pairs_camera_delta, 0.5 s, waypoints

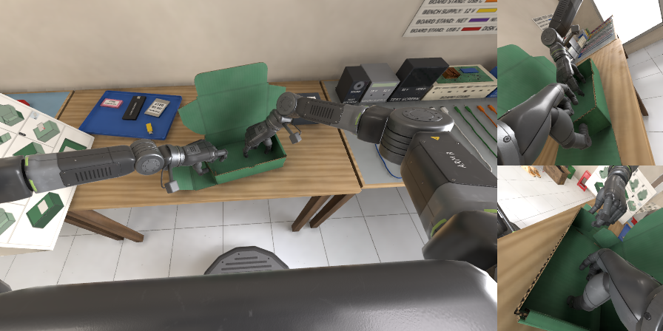R 28 -45 739, -1 52 86, -97 19 -12, 40, tips 15 8 125, 15 84 126, 6 44 74, -10 40 66, -21 39 59. L -110 1 667, 27 36 89, -83 56 2, 27, tips 16 -18 106, 16 -75 107, 6 -44 74, -10 -40 66, -21 -39 59. Base. Head -3 58. Camera 1405, 0 -52 -85

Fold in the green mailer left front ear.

R: position x=+2 y=+9 z=+11 rotation rx=+0.0 ry=+0.9 rz=-0.7 grip=-15 thumb thumb_x=+0 thumb_y=+10 thumb_z=-1 index index_x=+0 index_y=-10 index_z=-1 middle middle_x=+0 middle_y=+0 middle_z=-3 ring ring_x=+0 ring_y=+0 ring_z=-3 little little_x=+0 little_y=+0 little_z=-3 | L: position x=+50 y=-3 z=+2 rotation rx=+0.2 ry=+9.4 rz=+15.5 grip=-1 thumb thumb_x=+0 thumb_y=-1 thumb_z=-1 index index_x=+0 index_y=+1 index_z=+0 middle middle_x=+0 middle_y=+0 middle_z=-1 ring ring_x=+0 ring_y=+0 ring_z=+0 little little_x=-1 little_y=+0 little_z=+0 | base forward=+0 left=+0 turn_left=+0.0
